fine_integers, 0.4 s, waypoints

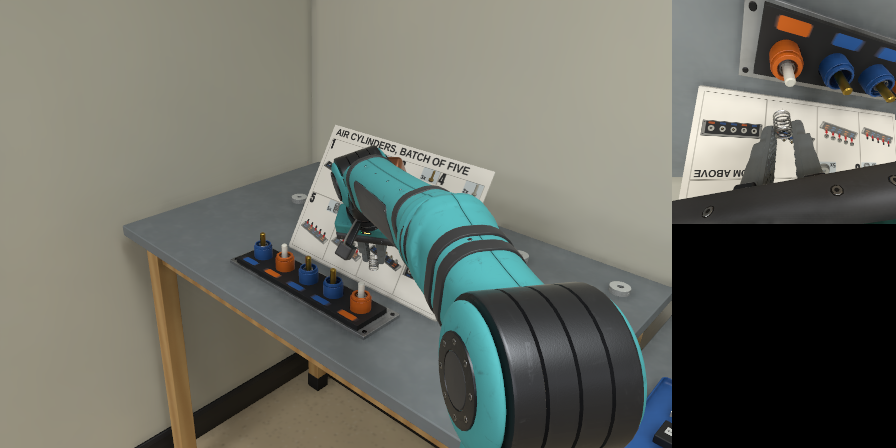R 257 664 125, 31 38 -87, -78 63 -1, 18. Base. Camera -196 -215 664, 35 83 -43, 92 -39 1
25662,66407,12525,-11529,24031,2913,1820,0,0,0

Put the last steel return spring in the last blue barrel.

20248,72185,11519,-10222,24770,2510,1012,-1,-11,0
